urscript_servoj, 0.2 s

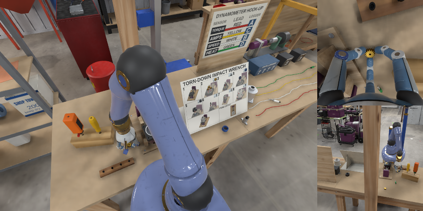R joints -16 28 6 129 -8 23 -18, 384 127 15, 0 0 -100, 69 73 0, 26, tips 0 -20 147, 19 11 147, -19 10 147. Torso joints 593. Base. Camera 11 121 733, 59 -25 -77, -39 -92 0
servoj([-0.2790, 0.4970, 0.1057, 2.2593, -0.1328, 0.3930, -0.3203])
rq_move(208)
set_thumb([0.000, -0.020, 0.147])
set_index([0.019, 0.011, 0.147])
set_middle([-0.019, 0.010, 0.147])
set_torso([0.593])
set_base([0.000, 0.000, 0.0000])

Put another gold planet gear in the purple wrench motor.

rq_move(242)
set_thumb([0.000, -0.015, 0.147])
set_index([0.014, 0.008, 0.147])
set_middle([-0.014, 0.008, 0.147])
